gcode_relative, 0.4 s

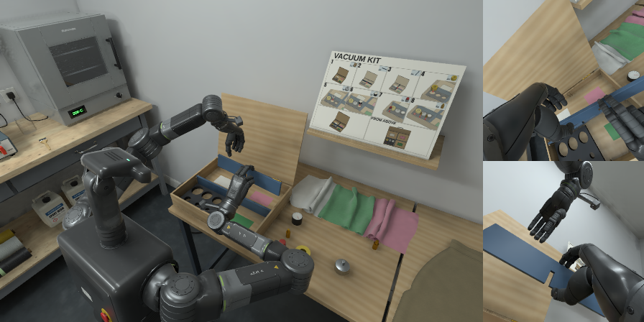R 556 -81 227, 97 0 -23, 23 0 97, 50, tips 15 12 124, 24 77 125, 6 77 125, -10 43 56, -22 42 51. L 581 6 297, -18 -2 -98, -98 4 18, 37, tips 15 -21 124, 21 -73 125, 4 -73 125, -12 -74 122, -27 -76 110. Base. Camera -85 -551 903, 63 49 -60, 58 -81 -6

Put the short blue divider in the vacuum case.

T1 G91 G1 X4.0 Y11.7 Z0.7 A0.2 B-2.7 C-0.2 S35.3
T2 G91 G1 X2.1 Y-8.5 Z-0.2 A1.0 B-0.1 C0.4 S37.7
